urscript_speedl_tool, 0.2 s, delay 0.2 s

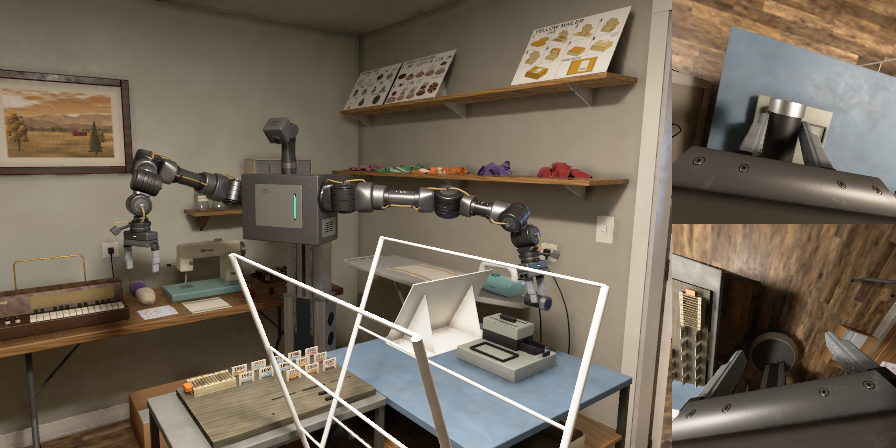R -650 361 1569, 0 100 0, -90 0 43, 110. L 674 459 1538, 16 95 -25, -82 -1 -58, 43. Base. Camera 1502, 0 14 99, 100 0 0

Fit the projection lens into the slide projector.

speedl(in_tool([0.000, 0.000, 0.000, 0.00, 0.00, 0.00]), a=5) # right
rq_move(0) # right
speedl(in_tool([0.000, 0.000, 0.000, 0.01, 0.00, 0.02]), a=5) # left
rq_move(179) # left
set_base([0.000, 0.000, 0.00])
